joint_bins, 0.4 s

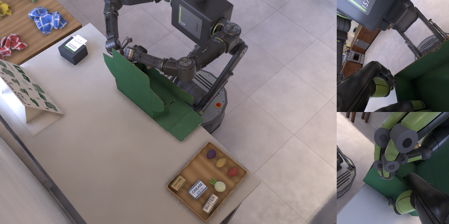R joints 69 47 -82 100 101 -56 -50, 435 -110 797, 4 1 -100, -5 100 1, 4, tips 16 39 122, 21 58 124, 4 58 124, -13 58 121, -27 57 109. L joints 93 4 -100 77 135 -74 -109, 371 -109 885, 7 -26 -96, 97 22 1, 0, tips 13 -62 113, 20 -45 119, 4 -46 119, -13 -61 122, -28 -63 109. Torso joints 346. Base. Camera 1149 892 2506, -36 -35 -87, -72 70 1

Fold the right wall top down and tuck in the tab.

128 128 128 128 128 128 128 0 128 128 128 128 128 128 128 128 128 128 128 128 128 128 128 128 128 128 128 128 128 128 75 128 128 128 129 128 128 128 128 128 128 128 128 128 128 128 128 128 128 128
